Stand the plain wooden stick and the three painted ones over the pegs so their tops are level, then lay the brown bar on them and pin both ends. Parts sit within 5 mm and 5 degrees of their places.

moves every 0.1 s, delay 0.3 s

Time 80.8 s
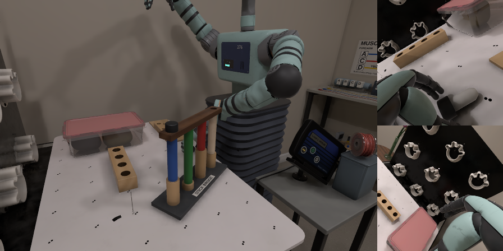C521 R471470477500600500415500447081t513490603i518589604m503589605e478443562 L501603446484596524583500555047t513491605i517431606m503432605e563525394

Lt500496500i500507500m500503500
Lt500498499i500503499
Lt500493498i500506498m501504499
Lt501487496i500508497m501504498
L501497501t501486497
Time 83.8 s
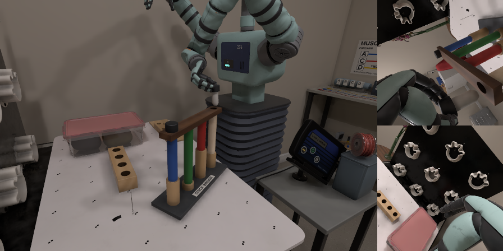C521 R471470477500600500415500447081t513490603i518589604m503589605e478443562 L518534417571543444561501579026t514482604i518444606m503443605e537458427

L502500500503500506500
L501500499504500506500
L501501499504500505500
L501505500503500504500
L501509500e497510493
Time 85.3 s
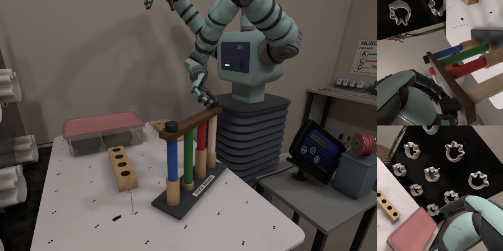C521 R471470477500600500415500447081t513490603i518589604m503589605e478443562 L518546416567553447561502579026t514482604i518444606m503444605e536466422

L501501500t500501500i500499500m500499500
Lt500501500i500499500m500499500
Lt500502500i500498500m500498500
Lt500502500i500498500m500497500
Lt500505500i500493500m500493500
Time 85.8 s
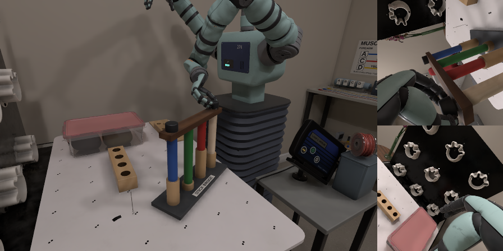C521 R471470477500600500415500447081t513490603i518589604m503589605e478443562 L518547416567553447561502579029t514484605i518442606m503442606e535467422

L501497501t499510500i500488500m500488500
L501488501t499514500i500484500m500485500
L501477500t499515499i500484499m500484499
L501465500t500509499e516479500
L502457502t500504500e520474501
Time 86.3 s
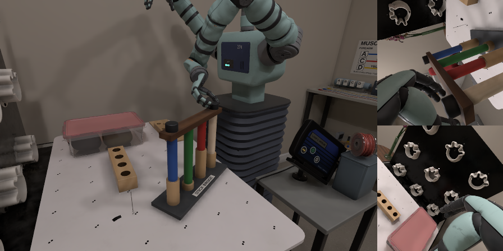C521 R471470477500600500415500447081t513490603i518589604m503589605e478443562 L518545416567553447561502579051t513494605i518430606m503430606e536465422

L504454507i499499500e521471507
L507454513e520469513
L511460519e517472518
L512467523e514475521
L510477519e509483518
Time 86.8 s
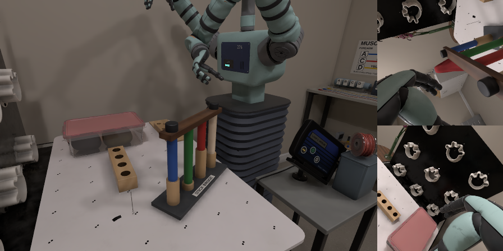C521 R471470477500600500415500447081t513490603i518589604m503589605e478443562 L519526418566553447561502579071t513503605i518419605m503419605e545453423

L507485513e505490512
L504492506
hold
hold
hold
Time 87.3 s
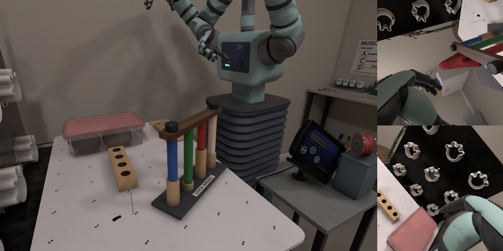C521 R471470478500600500415500447081t513490603i518589604m503589605e478443562 L523512428566553447561502579070t513502605i517420605m503419605e553441433

hold
hold
hold
hold
hold
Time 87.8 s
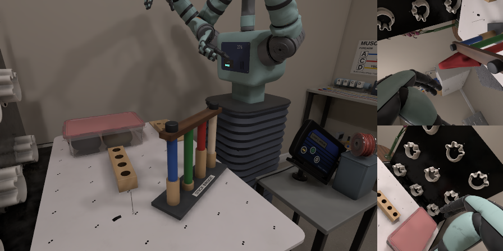C521 R471470477500600500415500447081t513490603i518589604m503589605e478443562 L523512427567553447561502579070t513502605i517420605m503419605e553440433

hold
hold
hold
hold
hold
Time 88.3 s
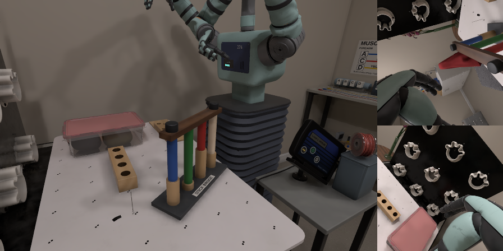C521 R471470477500600500415500447081t513490603i518589604m503589605e478443562 L523512427567553447561502579070t513502605i517420605m503419605e553441433

done
